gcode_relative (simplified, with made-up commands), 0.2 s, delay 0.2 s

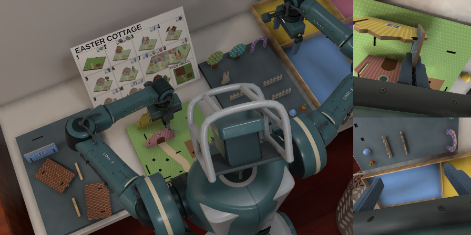R 450 -420 246, 0 0 -100, 100 0 0, 110. L 419 49 80, 0 0 -100, 0 -100 0, 3. Base. Camera -360 291 1614, 45 -16 -88, -41 -91 -4

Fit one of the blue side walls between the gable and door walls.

T2 G91 G1 X0.2 Y-0.1 Z-11.4 A0.0 B0.0 C0.0 S0.4
